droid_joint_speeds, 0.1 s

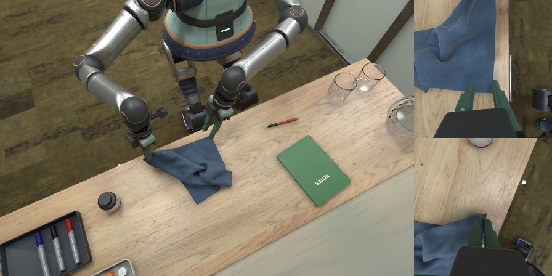R joints 54 66 -41 95 69 -104 95, 449 -440 815, 9 -12 -99, -97 -25 -6, 4. L joints 88 -16 -92 57 92 -64 -12, 452 -223 800, 9 -39 -91, -99 -11 -5, 28. Torso joints 202. Camera 828 -391 1592, -40 17 -90, 44 90 -2

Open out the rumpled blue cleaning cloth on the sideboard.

[0.00, 0.00, 0.00, 0.00, 0.00, 0.00, 0.00, 1.00, -0.02, -0.12, -0.01, -0.11, 0.00, -0.04, 0.02, 0.65, 0.000]
